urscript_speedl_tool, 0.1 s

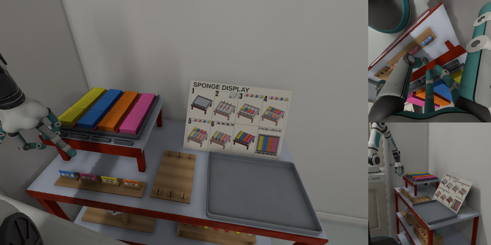R -390 388 380, 2 99 15, 14 -15 98, 18, tips 0 -17 146, 113 -37 129, 10 13 146, -10 14 146, -112 -36 130. Base. Camera 596, 3 62 78, 100 -5 0

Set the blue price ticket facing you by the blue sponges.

speedl(in_tool([-0.003, -0.015, 0.098, 0.00, 0.00, 0.00]), a=5)
rq_move(226)
set_thumb([0.000, 0.000, 0.000])
set_index([0.000, 0.000, 0.000])
set_middle([0.000, 0.000, 0.000])
set_ring([0.000, 0.000, 0.000])
set_little([0.000, 0.000, 0.000])
set_base([0.000, 0.000, 0.00])
